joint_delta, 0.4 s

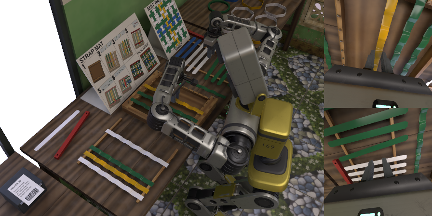R joints 96 101 -76 120 -81 107 -145, 274 -442 87, 0 0 -100, 26 97 0, 25. L joints 102 -5 -91 83 103 -89 74, 363 -114 60, 0 0 -100, 26 97 0, 19. Torso joints 232. Base. Camera 83 900 1206, 21 -62 -76, -95 -32 0

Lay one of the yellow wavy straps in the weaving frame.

L500499498502497501508495 B500500500
